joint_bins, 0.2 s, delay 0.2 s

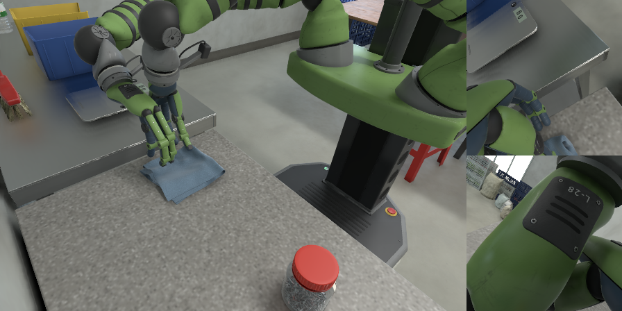R joints 37 79 69 73 -35 59 -75, 703 -95 839, -1 34 -94, -2 94 34, 62, tips 15 2 145, 23 80 144, 6 79 144. L joints -52 76 -47 67 -134 -59 97, 642 -110 834, -1 42 -91, -3 91 42, 62, tips 15 -3 145, 23 -80 143, 6 -80 144. Torso joints 433. Camera 897 365 1238, -51 -58 -64, -78 63 4

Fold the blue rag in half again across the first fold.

127 119 128 129 129 132 133 135 128 128 128 128 128 128 128 128 128 129 116 130 133 132 126 121 136 128 128 128 128 128 128 128 128 128 128
